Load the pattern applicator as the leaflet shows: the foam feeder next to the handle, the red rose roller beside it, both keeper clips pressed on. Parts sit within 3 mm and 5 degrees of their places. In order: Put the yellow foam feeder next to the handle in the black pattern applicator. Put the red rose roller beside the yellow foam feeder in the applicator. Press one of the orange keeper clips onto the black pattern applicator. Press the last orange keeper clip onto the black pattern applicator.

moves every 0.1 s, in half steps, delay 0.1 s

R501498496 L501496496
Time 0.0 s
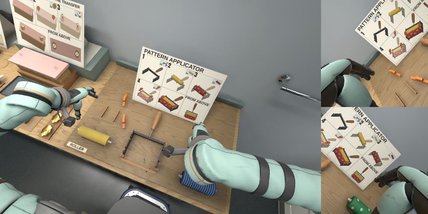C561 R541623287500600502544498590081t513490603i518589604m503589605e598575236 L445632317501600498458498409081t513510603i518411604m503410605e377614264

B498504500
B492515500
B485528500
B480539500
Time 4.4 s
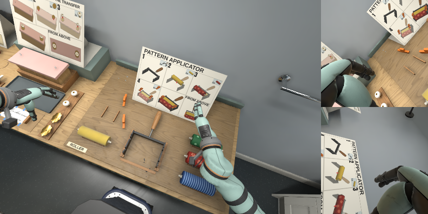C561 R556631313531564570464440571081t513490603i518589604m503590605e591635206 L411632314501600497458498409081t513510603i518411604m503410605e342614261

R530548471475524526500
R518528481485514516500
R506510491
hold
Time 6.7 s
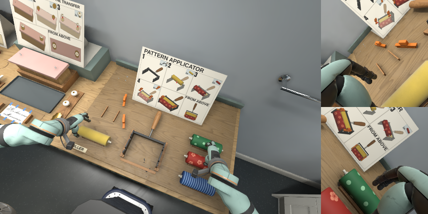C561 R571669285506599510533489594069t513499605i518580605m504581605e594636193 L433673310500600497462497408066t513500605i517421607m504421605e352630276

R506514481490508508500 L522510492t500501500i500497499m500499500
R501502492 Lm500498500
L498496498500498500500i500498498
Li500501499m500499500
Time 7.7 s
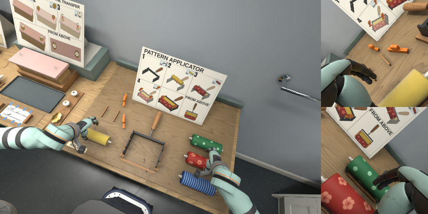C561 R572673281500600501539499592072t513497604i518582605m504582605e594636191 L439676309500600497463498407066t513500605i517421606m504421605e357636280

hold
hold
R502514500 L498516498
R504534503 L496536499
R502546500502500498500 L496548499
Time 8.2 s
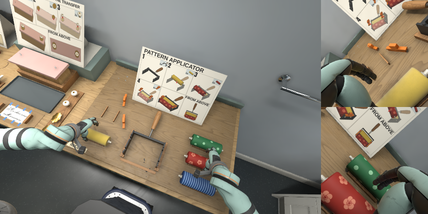C561 R573676281500600501539499592072t513497604i518582605m504582605e594637191 L438679309500600497463498407066t513500605i517421606m504421605e357637280

R502552500t500504500i500496500m500497500 L498552500502500498500t500499500i500502500m500503500
R502546500t500505501i500497501m500499500 L498546498t500497500i500504500m500504500
R500532498t500512501i500492501m500496500 L498534498t500494500i500506500m500506500
R498518498t500504500i500495500m500495500 L500520498t500490500i500510500m500510500
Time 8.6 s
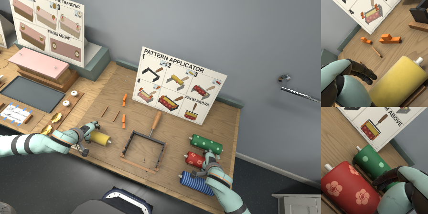C561 R573687281500600502539498592066t513501605i518579606m504580605e592643190 L438690309501600498463498407061t513498605i517424606m504424605e357645276

R498508498t500507499i500491499m500490500 L500506498t500490500i500511500m500512500
Rt500496499i500491499m500488500 Lt500490500i500510500m500505500
Rt500505500i500499500m500499500 Lt500501500i501500500m500500499
Rt501517500i500495501m500501500 Lt500491499i500505499m500503499
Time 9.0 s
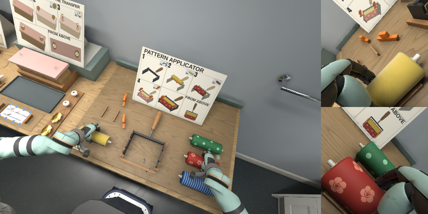C561 R573689281501600502539498592054t513503604i518570605m504570605e591645190 L438691309501600498463499407046t513491605i517433606m504432606e357647275

Rt501529497i500489500m500498500 L498496498t501480497i500512498m500507499
R500486500i500486499m500495499 L498486498t502473494i499517496m500510498
R500474502t502528494i499482497m500490498 L500470498
R500460502i499480497m500489498 L504450499t502472493i500519496m500512497
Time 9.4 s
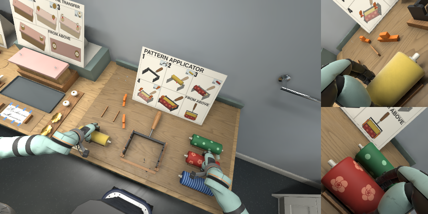C561 R573687281500600502539498592051t512509605i518572606m504572605e591644190 L438690309501600498463499407044t513490605i517433605m504433605e357646275

R502446498 L511434496502500498500
R501440496i500481497 L534432490504500499500
R498444498 L559444487504500499500
R500456498 L580464486506500499500
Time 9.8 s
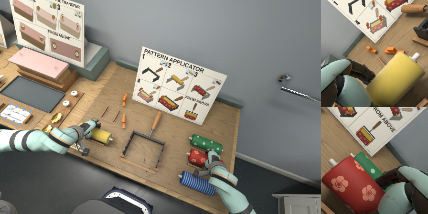C561 R573677281501600502539497592050t513508605i518571606m503571605e593639191 L444677308501600500463501407044t513490604i518434605m503433605e360642281

R500468498 L592482487507500497500
R500482498 L597490483505502497500
L595492481505502497500
L593492479507500497500
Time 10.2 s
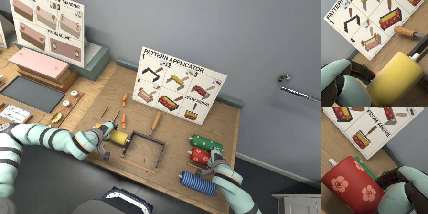C561 R574672282501600502539498592050t513508605i518571606m503571605e594635191 L464674305503600504462505407044t513490604i518434605m503433605e382648294

L593492479507500497500e612522519
L593494481507500497500
L591498480507500497500
L581504480505500495500
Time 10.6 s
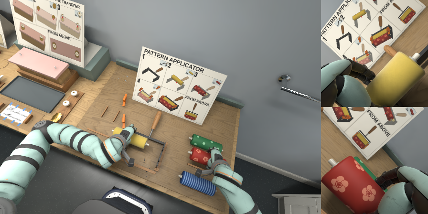C561 R574672281501600502539498592050t513508605i518570606m503571605e594635191 L486673301504599509463510408044t513490604i518434605m503433605e406652299

L568508484505500495500
L549510489
L532508494
L513502496
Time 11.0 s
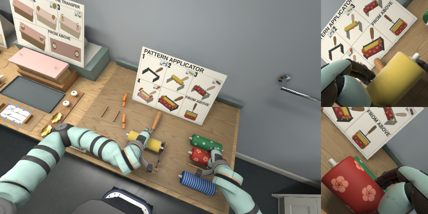C561 R574672281500600502539498592050t513508605i518570606m503571605e594635191 L500676299505599512463513408044t513490604i518434605m503433605e423654297

L500498498500500498500
hold
hold
hold
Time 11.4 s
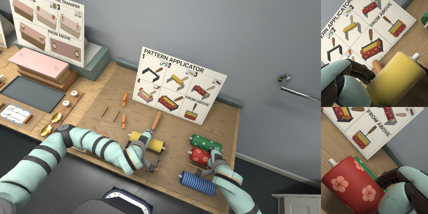C561 R574672281500600502539498592050t513508605i518570606m503571605e594635191 L501676299506599512463514408044t513490604i518434605m503433605e424654297

hold
R496494499
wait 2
R496496499
hold
L496496499
L494502497508500499500
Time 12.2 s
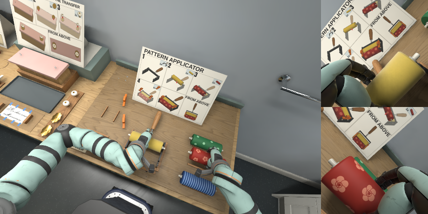C561 R573672282500600502539498592050t513508605i518571606m503571605e594635192 L501676299506599512463514408044t513490604i518434605m503433605e424654297

L493512493524500502500
L492516490532500502500
L494516491533500498500
Rt503527495i499482497m500491499 L496516491533502496500
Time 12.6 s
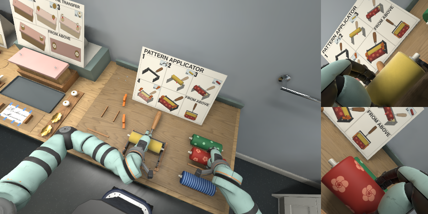C561 R573672282500600502539498592050t513508605i518570606m503571605e594635192 L500679299505595530463530412044t513490604i518434605m503433605e424657296

L495516493533504496500e502496502
L497516495523502496500e503494505
L496516497510500500500
L498514498
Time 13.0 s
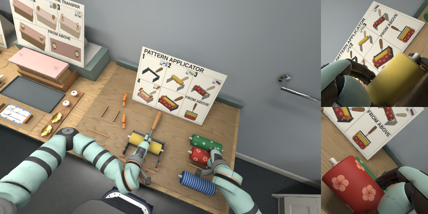C561 R573672282500600502539498592050t514508605i518571605m503571605e594635192 L500683299508587548463548420044t513490604i518434605m503433605e424657295

L501512496
L503510496
L500510498
L498510500499500496500
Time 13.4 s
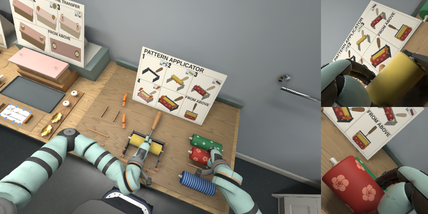C561 R573672282500600502539498592050t514508605i518571605m503571605e594635192 L501686299508587549463548421044t513490604i518434605m503433605e425658294

L496512499496500491500
L494512499494500487500
L492510501496500487500
L494506501498500491500
